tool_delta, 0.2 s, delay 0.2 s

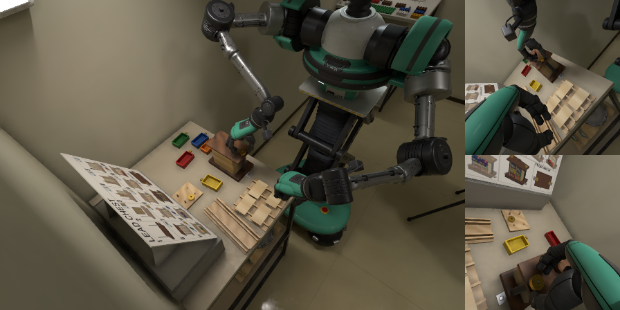R -32 724 608, -1 100 0, -100 -1 6, 35, tips 15 22 125, 24 72 126, 6 72 125, -10 40 66, -21 39 60. L 106 653 357, -7 100 -5, 58 0 -81, 13, tips 15 -33 124, 24 -61 125, 7 -61 125, -10 -40 66, -21 -39 60. Base. Camera 1672, -7 78 63, 100 9 0

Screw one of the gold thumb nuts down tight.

R499500500501500424499t500500500i500500500m500500500r500500499l500500500 L500500499500500500500t500500500i501499500m500500500r500500500l500500500 B500500500
